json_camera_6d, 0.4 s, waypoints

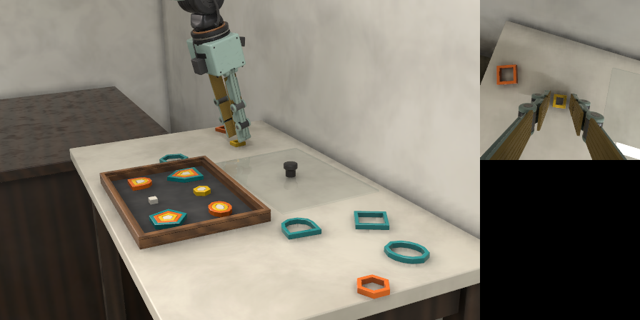R -8 -78 1497, 24 87 44, 53 26 -81, 42. Camera 459, -3 -94 -33
{"arm": {"position": [-0.008, -0.078, 1.497], "rotation": [0.813, -0.425, 0.399, 0.531, 0.259, -0.807], "gripper": 0.042}}

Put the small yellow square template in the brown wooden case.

{"arm": {"position": [-0.008, -0.066, 1.500], "rotation": [0.812, -0.427, 0.397, 0.531, 0.259, -0.807], "gripper": 0.042}}
